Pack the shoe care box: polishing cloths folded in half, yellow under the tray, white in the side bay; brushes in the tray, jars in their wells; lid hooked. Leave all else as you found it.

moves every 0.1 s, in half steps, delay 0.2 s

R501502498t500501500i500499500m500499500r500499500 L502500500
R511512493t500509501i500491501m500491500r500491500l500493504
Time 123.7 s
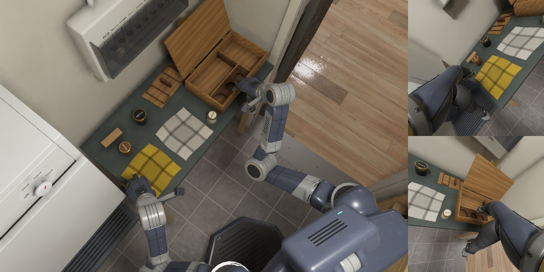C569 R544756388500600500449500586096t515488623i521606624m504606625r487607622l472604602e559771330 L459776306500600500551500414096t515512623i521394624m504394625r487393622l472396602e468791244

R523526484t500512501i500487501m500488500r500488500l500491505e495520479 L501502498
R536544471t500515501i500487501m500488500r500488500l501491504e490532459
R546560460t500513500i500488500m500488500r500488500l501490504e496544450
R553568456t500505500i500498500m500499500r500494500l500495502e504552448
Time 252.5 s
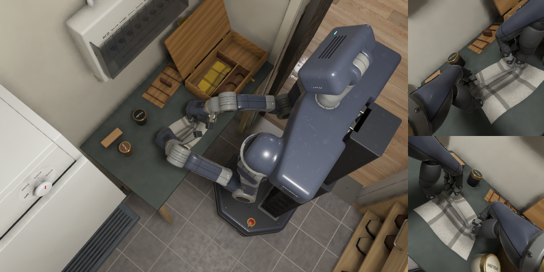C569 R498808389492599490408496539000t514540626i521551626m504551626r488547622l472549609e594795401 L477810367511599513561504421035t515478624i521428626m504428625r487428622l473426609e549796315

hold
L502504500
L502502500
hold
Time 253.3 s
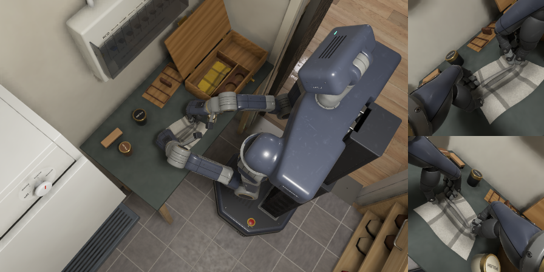C569 R498808389492599490408496539000t514540626i521551626m504551626r488547622l472549609e594795401 L477812367511599513561504421030t515477625i521433626m504432626r487432622l472430609e551796317

Lt500493500i500506500m500506500r500506500l500505500
Lt500494500i500507500m500506500r500506500l500505500
Lt500492499i500507499m500506499r500506500l500505500
Lt500492499i500507499m500506499r500506500l500505500
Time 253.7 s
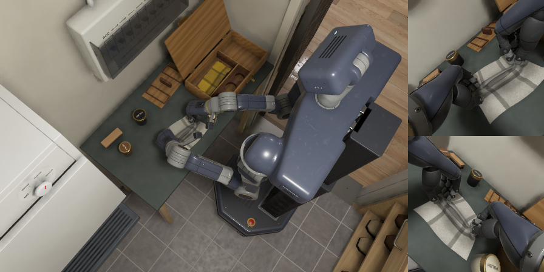C569 R498808389492599490408496539000t514540626i521551626m504551626r488547622l472549609e594795401 L477812367511599513561504421017t515471625i521440626m504439626r487439622l472436609e551796317

Li500506500m500506500r500506500l500505500
Lt500494499r500506500l500505500
Lt500495500i500506500m500505500r500506500l500505500
Lt500495500i500507499m500506500r500506499l500505500
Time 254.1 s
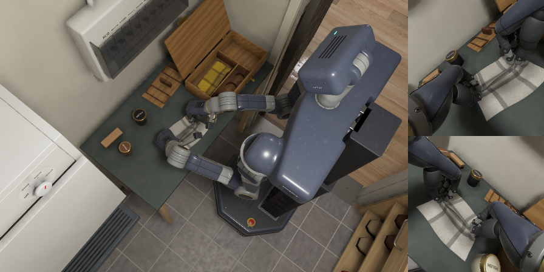C569 R498808389492599490408496539000t514540626i521551626m504551626r488547622l472549609e594795401 L477812367510599513561504421003t515464624i521447626m504445626r487446622l472442609e551796317

Lt500494500m500506499r500505499l501505500
Lm500507499l501505500
Lt501487496i499508498m501505498
Lt502479492i499513495m501507496
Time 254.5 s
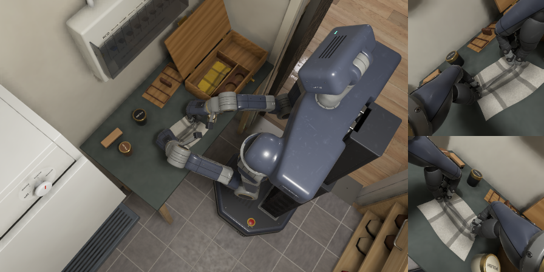C569 R498808389492599490408496539000t514540626i521551626m504551626r488547622l472549609e594794401 L477812367510599513561504421000t515463626i521449626m503448627r487453621l472448609e551796317

Lt503472488i498516493m501509495l500501500
L501500498
L501494498
L502490500t501475490i494510496m501505497
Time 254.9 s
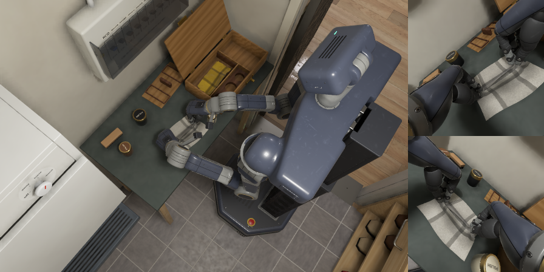C569 R498808389492599490408496539000t514540626i521551626m504551626r488547622l472549609e594795401 L477812367510599513561504421000t516463626i526453625m504451625r487453621l473451609e550796317

L502488501t500481494i494506498m501503499
L502488501t501484495i496506498
L502488500
hold
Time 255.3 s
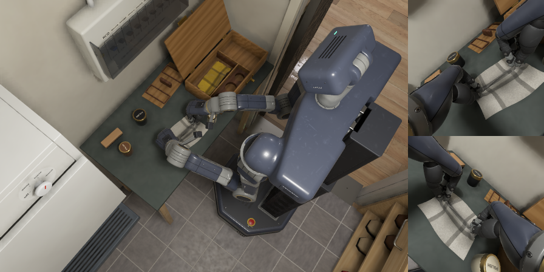C569 R498808389492599490408496539000t514540626i521551626m504551626r488547622l472549609e594795401 L477809367510599513561504421000t514462625i522451625m504450626r487453621l473451609e548796314

hold
hold
R502492500500500502500 L500492500500500502500
R500482500501500504500 L500480498
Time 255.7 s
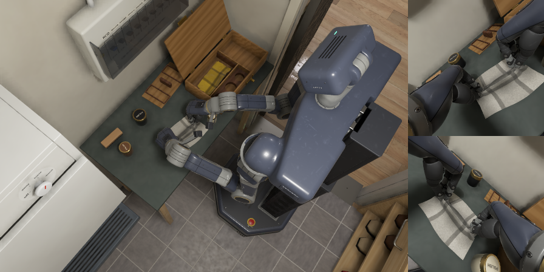C569 R498808389492599490408496539000t514540626i521551626m504551626r488547622l472549609e594795401 L477808367510599513561504421000t514462625i523450626m504450626r487453621l473451609e548796314

R498472500503500505500 L498472499503500503500
R496466501503500505500 L494468499505500505500
R494466501501500506500 L492466502507500504500e470496470
R492468502503500505500 L490466502507500504500e468494469
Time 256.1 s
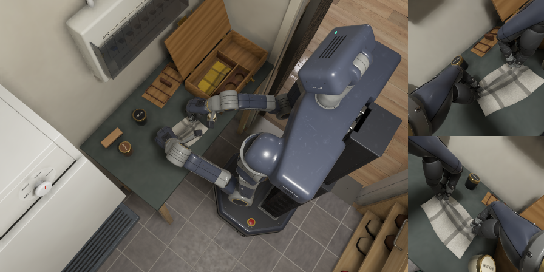C569 R497804390489599492408493539000t513540626i521551626m504552626r488547622l472549609e593794401 L476804367508599514561506421000t514462625i523450626m504450626r487453621l473451609e545796311

R487466505504500507500 L484468502507500504500
R483466508504500509500 L481468505508500506500
R480470511505500511500 L479470507508500506500
R478474509504500509500 L478472509508500506500
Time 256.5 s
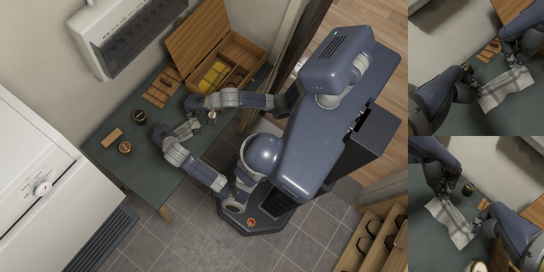C569 R494795391483598494409486539000t513540626i521551626m504551626r488547622l472549609e589793401 L472795368504598520561513422000t514462625i523450626m504450626r487453621l473451609e537794304

R476478510502500510500 L474478510508500506500
R474482512502500510500 L472484511508500506500
R473490515504500507500 L472488511508500506500
R473492515504500507500 L472492513507500504500
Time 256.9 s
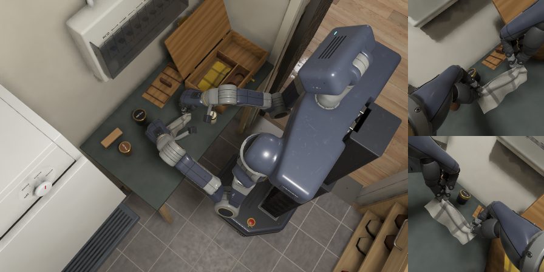C569 R489790393477597497410480539000t513540626i521551626m504551626r488547622l472549609e586792401 L467790370501597525560519422000t514462625i523450626m504450626r487453621l473451609e531793301

R473494515502500508500 L470494513507500504500
R473498515502500508500 L473496515505498505500
R478498511 L478498511503498505500
R485498508503500503500 L485500508503500503500
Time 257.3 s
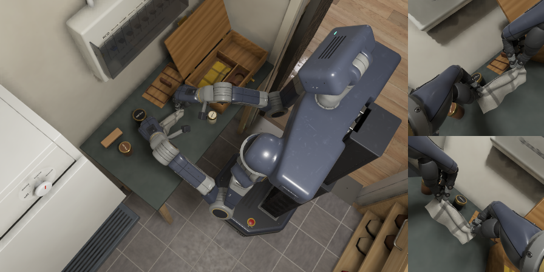C569 R481788397471596499411474538000t513540626i521551626m504551626r488547622l472549609e583791401 L459788373497595530559526424000t514462625i523450626m504450626r487453621l473451609e525790299

L495502503
R500500500500500502500
hold
R502502501
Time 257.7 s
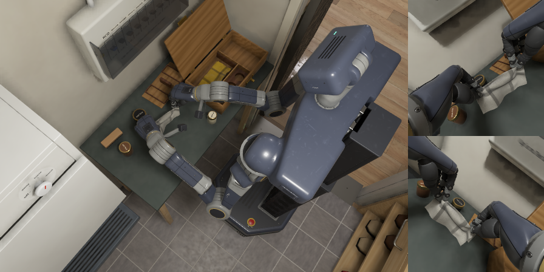C569 R479788398470595500412472537000t513540626i521551626m504551626r488547622l472549609e581790401 L457788374496595531559527424000t514462625i523450626m504450626r487453621l473451609e524790299

hold
R502502500
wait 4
R497500505 L495500505
R490502511 L488502511
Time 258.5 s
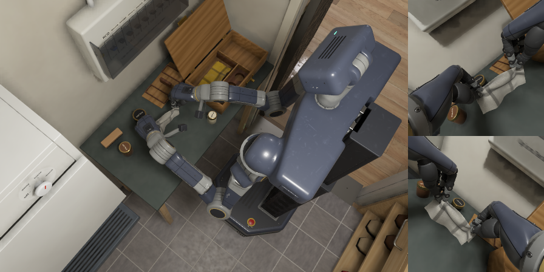C569 R479788398469595500412472538000t513540626i521551626m504551626r488547622l472549609e582791401 L457788374496595531559527424000t514462625i523450626m504450626r487453621l473451609e524790299

R483502514 L483506514
R479502517 L481510515
R481500515 L481510515e481490496
R485502514 L483512514e485492497
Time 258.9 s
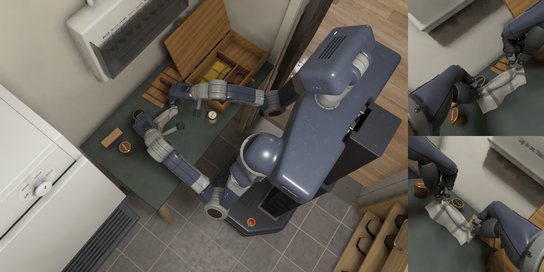C569 R476788400470595500412472538000t513540626i521551626m504551626r488547622l472549609e580790402 L455788377496595531559527424000t514462625i523450626m504450626r487453621l473451609e521789299

R487506513 L487520513e494498501
R490514511 L492526510
R500516502 L500526500
R512518491 L510522491
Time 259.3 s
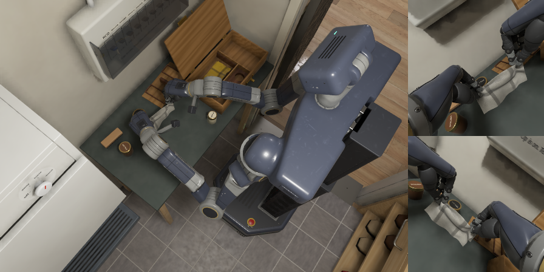C569 R472789404470595500412472538000t513540626i521551626m504551626r488547622l472549609e577788403 L450792380496595531559527424000t514462625i523450626m504450626r487453621l473451609e518788299

R521514485 L519516485
R524512482 L523512484
R525512484 L525512484
R525510484 L525512484
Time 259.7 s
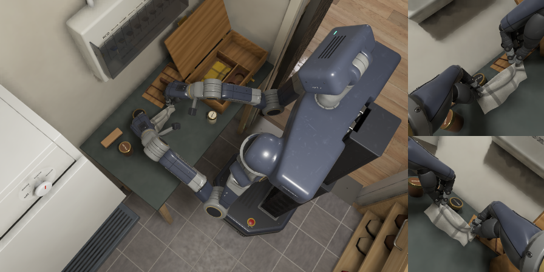C569 R474792402469595500412472538000t513540626i521551626m504551626r488547622l472549609e581790402 L452796378496595531559528424000t514462625i523450626m504450626r487453621l473451609e524790300

R524512482 L524512482500500500500
R522514482 L524512482
R523516484500500502500 L522512482502500501500
R521516485 L521512485
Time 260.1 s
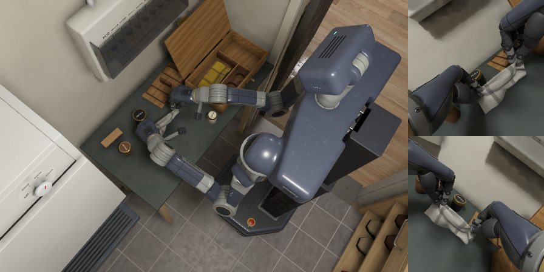C569 R478794398469595500412472538000t513540626i521551626m504551626r488547622l472549609e585792402 L457798375495595531559528424000t514462625i523450626m504450626r487453621l473451609e531793302

R521516485500500502500 L521514485
R523518484500500502500 L521514485500500502500
R523520484503500503500 L521514485
R521518485 L523512484502500501500
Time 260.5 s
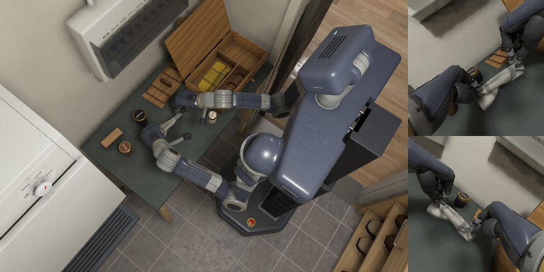C569 R483797395468595500412470538000t513540626i521551626m504551626r488547622l472549609e590793401 L461801372495594533559529425000t514462625i523450626m504450626r487453621l473451609e540795307

R521518485500500502500 L521512485502500501500
R521518485500500502500 L521514485502500501500
R521520487501500504500 L521514485502502501500
R521520485501500504500 L521514485502500501500
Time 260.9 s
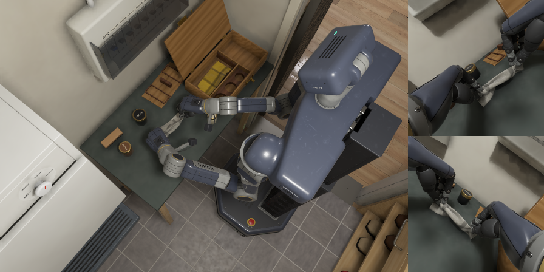C569 R488801391466594501413468537000t513540626i521551626m504551626r488547622l472549609e597795402 L466804368493594534559532426000t514462625i523450626m504450626r487453621l473451609e552796319

R521520485501500504500 L519514485502500501500
R521518485 L519516485502500501500
R521518485503500503500 L519514485503500503500e525492529
R521520485503500503500 L521514485
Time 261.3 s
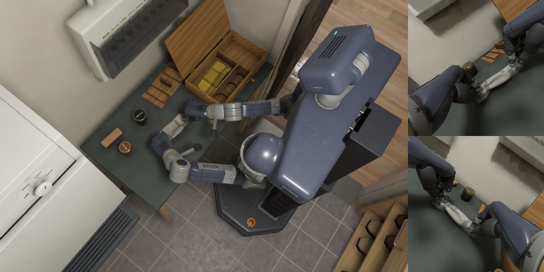C569 R492805388464593502414465537000t513540626i521551626m504551626r488547622l472549609e603796402 L470807365492593537558534426000t514462625i523450626m504450626r487453621l473451609e559795329

R519518485501500504500 L521512487
R517514486 L519512485502500501500
R516512490500500502500 L514510490
R511508493 L511506493
